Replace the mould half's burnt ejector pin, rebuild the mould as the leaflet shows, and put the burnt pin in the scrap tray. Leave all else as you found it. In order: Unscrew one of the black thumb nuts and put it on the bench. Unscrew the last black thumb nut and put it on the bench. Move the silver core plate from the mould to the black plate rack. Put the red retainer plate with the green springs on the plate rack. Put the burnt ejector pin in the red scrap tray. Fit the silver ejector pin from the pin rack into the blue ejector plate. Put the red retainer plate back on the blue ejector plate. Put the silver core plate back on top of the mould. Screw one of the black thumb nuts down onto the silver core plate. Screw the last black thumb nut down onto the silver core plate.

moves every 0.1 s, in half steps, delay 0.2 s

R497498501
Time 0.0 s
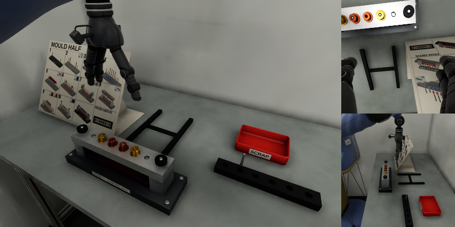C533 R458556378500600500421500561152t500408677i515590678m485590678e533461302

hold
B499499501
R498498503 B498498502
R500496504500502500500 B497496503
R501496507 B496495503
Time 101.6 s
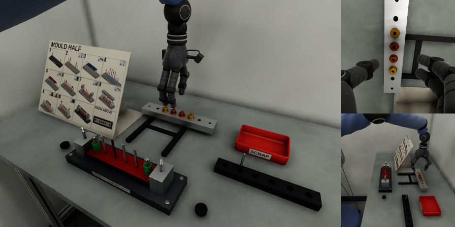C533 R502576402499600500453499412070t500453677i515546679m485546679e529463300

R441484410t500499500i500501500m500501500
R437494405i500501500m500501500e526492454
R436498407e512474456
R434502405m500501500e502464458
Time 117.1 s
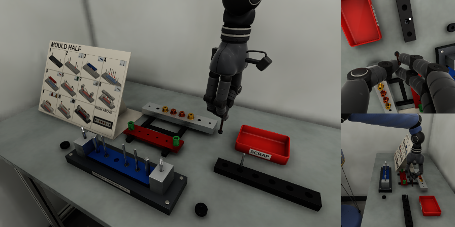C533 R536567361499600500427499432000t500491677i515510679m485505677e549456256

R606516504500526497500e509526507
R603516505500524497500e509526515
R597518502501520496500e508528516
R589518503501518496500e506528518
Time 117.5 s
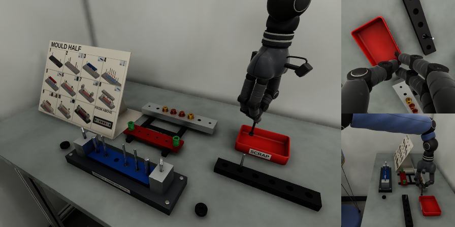C533 R560571363499600500414499449000t500491677i515510679m485505678e552461255

R567514502500514497500e504522518
R544506502501508498500e502514514
R519502502502504497500
R503498500
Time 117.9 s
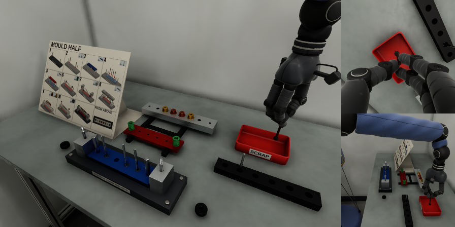C533 R577575363499600500409499459000t500491677i515510679m485505677e553465258

hold
hold
R496502502497500495500
R493510505493498487500
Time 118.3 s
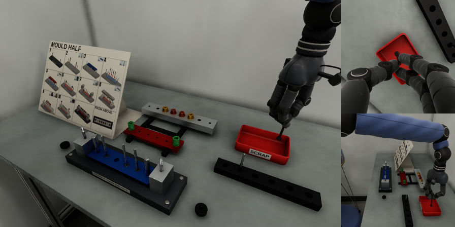C533 R579575363500600501408500460000t500491677i515510679m485505678e553466258

R490518510489498479500
R489526511485498473500
R487530513482498468500
R486532515482498465500
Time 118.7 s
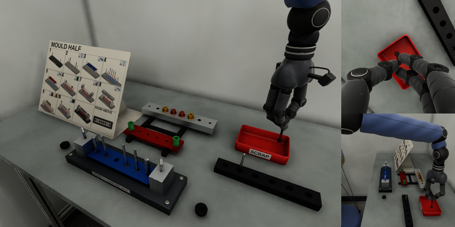C533 R578579365511599495409508459000t500491677i515510679m485505678e551465263

R486526512483498469500
R488522509487498475500
R492518504492500484500
R494518501496500492500
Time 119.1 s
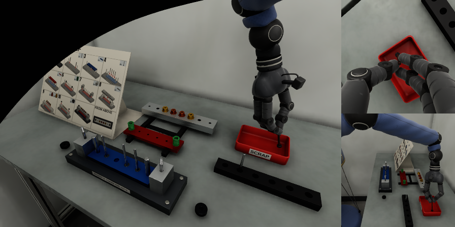C533 R577585367532593483413522456000t500491677i515510679m485505678e543464279

R494516501498500499500e495514519
R491514505502500504500e501512508
R483512509507500513500
R477514510511500521500
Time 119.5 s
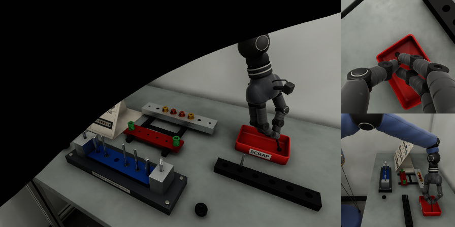C533 R576590368536591481414525456000t500491677i515510679m485505678e541466285

R476518511516500528500t500503499i500494497
R476522511518500532500
R478526508518500532500
R482526506517500531500
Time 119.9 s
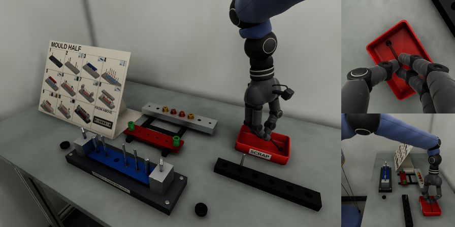C533 R572593370524596487411516457000t500491677i515510679m485505678e545469280

R489518504514500524500
R492508504510500516500t500502499i500496499
R494502501t500501500i500499500m500499500
Rt500499500i500501500m500501500
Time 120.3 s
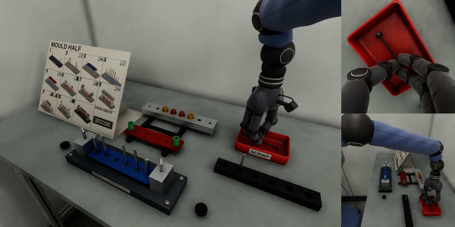C533 R568599372502600499409502458000t500491677i515509678m485505677e552476271

Rt500498500i500502500m500503500
Rt500496500i500503500m500504500
Rt500495500i500505500m500505500
Rt500491499i500508499m500510500
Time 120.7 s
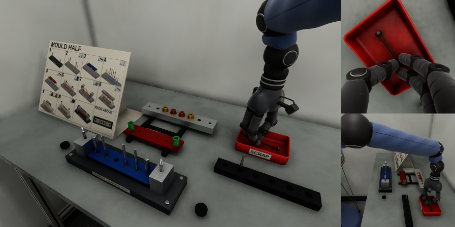C533 R568600373501600500409501458000t500489677i515510679m485507677e554478269

Rm500509500
R496488499500496500500t500496500
R497470500500490500500t500497500i500503500m500505501
R497446500500480500500e488470503
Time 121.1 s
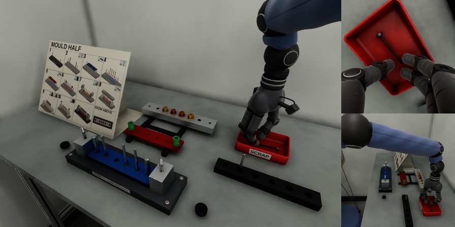C533 R568600373500600500409500458013t500481676i515518678m485516677e554478269

R496420499500470500500e483454499
R491408493500462500500t500498500i500502500m500503500e482448494
R480416480499456502500t500498500i500502500
R468436463499450502500
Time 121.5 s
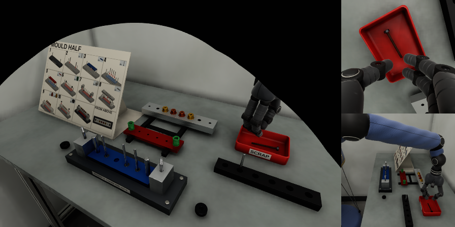C533 R568587373500600501418501443018t500479676i515520678m485519678e552471268

R453462440500446500500
R439482422498442499500
R431492413497440500500e511482430
R429496416499442502500e510484432
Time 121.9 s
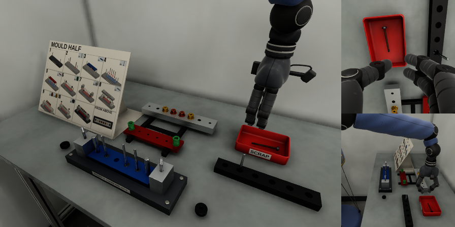C533 R560576363500600501445501417022t500477676i515521678m485522678e551461258

R432500424499446502500e511494437
R444502438499456502500e519520449
R461500456499470502500e520532465
R477500474499482502500e515524481
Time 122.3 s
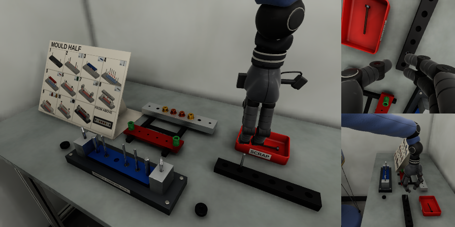C533 R547576346501600501483501401022t500477676i515522678m485522678e553457243

R489498489499492502500
hold
hold
hold
